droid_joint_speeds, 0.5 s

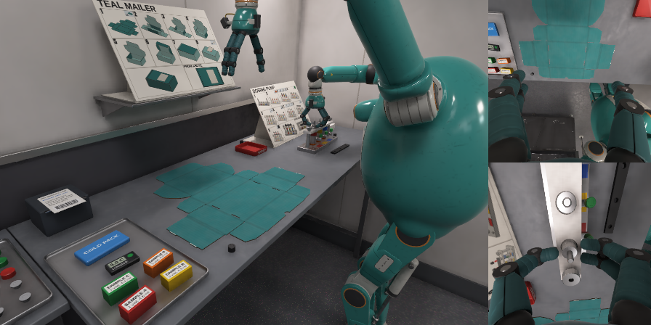R joints 79 57 -64 104 -90 94 62, 435 -184 105, -6 -3 -100, -100 -1 6, 29, tips 0 -24 130, 12 22 131, -12 22 131. L joints -14 145 28 79 -39 95 -78, 396 378 398, 1 1 -100, 0 -100 -1, 126, tips 0 75 145, 12 -74 147, -12 -74 147. Torso joints 487. Base. Camera -129 1036 461, 58 -72 -38, -78 -63 0

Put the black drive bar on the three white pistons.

[0.08, 0.02, 0.05, 0.00, 0.08, 0.08, 0.01, 0.77, 0.000, 0.000, 0.000, 0.000, 0.000, 0.000, 0.000, 0.000, 0.000, 0.00, 0.00, 0.00, 0.00, 0.00, 0.00, 0.00, 0.00, 0.000, 0.000, 0.000, 0.000, 0.000, 0.000, 0.000, 0.000, 0.000, 0.000, 0.000, 0.000, 0.000]
